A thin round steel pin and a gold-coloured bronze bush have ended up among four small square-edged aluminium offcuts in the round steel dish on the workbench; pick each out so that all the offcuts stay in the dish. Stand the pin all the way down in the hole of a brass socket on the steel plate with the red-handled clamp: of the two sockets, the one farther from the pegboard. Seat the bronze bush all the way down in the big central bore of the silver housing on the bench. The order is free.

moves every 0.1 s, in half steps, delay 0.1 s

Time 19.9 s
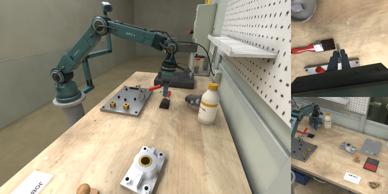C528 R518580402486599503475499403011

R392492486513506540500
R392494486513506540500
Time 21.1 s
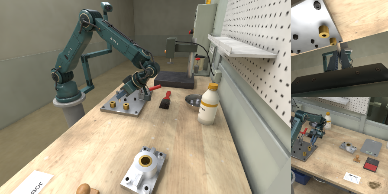C528 R465579399429564530461500408011

R486526503506500513500
R491518504505500508500
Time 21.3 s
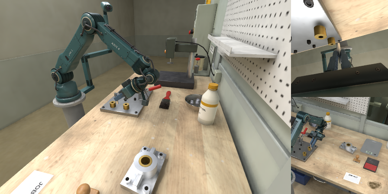C528 R462583399424557533460500408011

R495508501502500504500
R497502501
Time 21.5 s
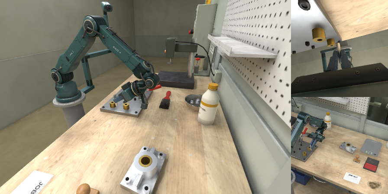C528 R461584399423555533460500408011

hold
hold
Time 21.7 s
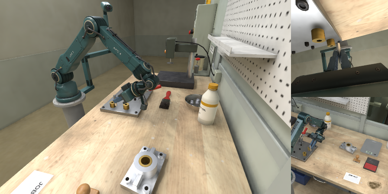C528 R461584399423554533460500408011

R502508513501496503500
R503516525501492503500
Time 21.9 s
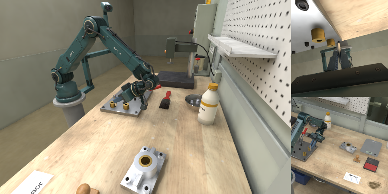C528 R461584399423554533460500408011

R506526536501488505500
R506528536502486504500
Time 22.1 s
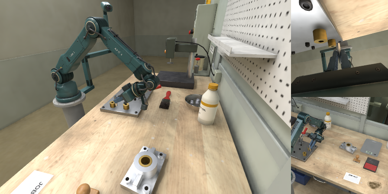C528 R461586402421553531463500407011

R502526532502488504500
R499520525501492503500
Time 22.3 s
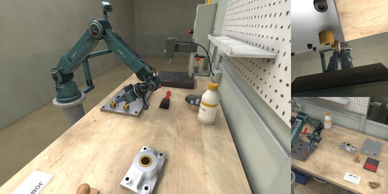C528 R462589405419552528467500406011

R499516513
R500514507500498500500
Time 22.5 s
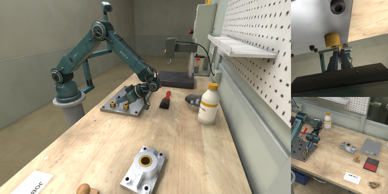C528 R462591408418551526470500405011

hold
R499504502500500500515
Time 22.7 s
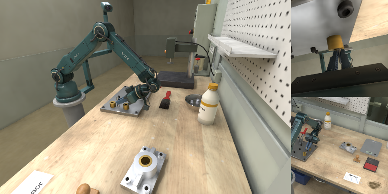C528 R462592409418551525470500404011

R500500500500500500500
hold
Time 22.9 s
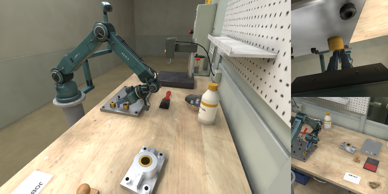C528 R462592409418551525471500404011

hold
hold
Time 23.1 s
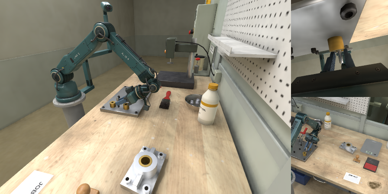C528 R462593409418551525471500404026

R498502499497500493500
R498502499495500485500
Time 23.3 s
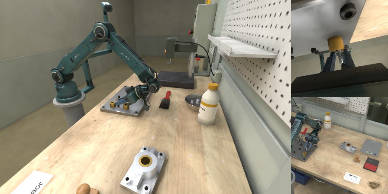C528 R462593409418551525471500404026

R500502500493500477500
R500502500493500473500
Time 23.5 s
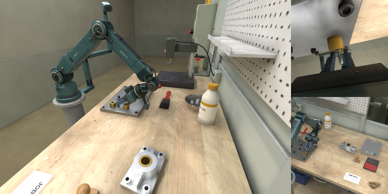C528 R462593409421556524471500404026

R500502500490500466500
R500500500489500463500
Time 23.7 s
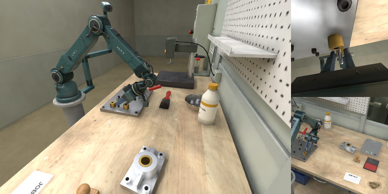C528 R462593409427564523471500404026

R500498500489500461500
R501498498489500461500
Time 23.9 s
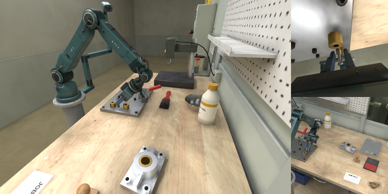C528 R462593409436574520471500404026

R501498498489500461500
R500500500488500462500
